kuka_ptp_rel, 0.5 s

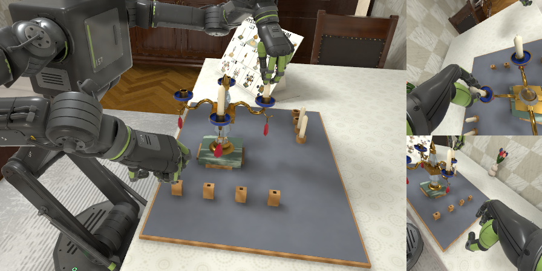R joints 38 90 -37 108 118 -56 -20, 410 -345 217, -8 26 -96, 83 56 9, 26, tips 16 18 106, 16 75 107, 6 43 74, -10 40 66, -22 39 60. L joints 80 26 -57 86 76 -80 4, 554 47 280, 0 0 -100, -63 77 0, 8, tips 14 -32 124, 24 -53 125, 6 -58 125, -10 -43 56, -22 -42 51. Torso joints 398. Base. Camera 624 -777 616, -24 80 -54, 95 30 1

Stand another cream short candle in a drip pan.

R: PTP_REL {A1 0.02, A2 -0.07, A3 0.01, A4 -0.05, A5 -0.05, A6 -0.05, A7 0.02}
R: GRIP(26.3)
L: PTP_REL {A1 -0.34, A2 0.05, A3 -0.09, A4 0.16, A5 -0.21, A6 0.25, A7 0.02}
L: GRIP(0.0)
L: SET_thumb({thumb_x -0.3, thumb_y 1.7, thumb_z 0.5})
L: SET_index({index_x 0.2, index_y -1.2, index_z 0.9})
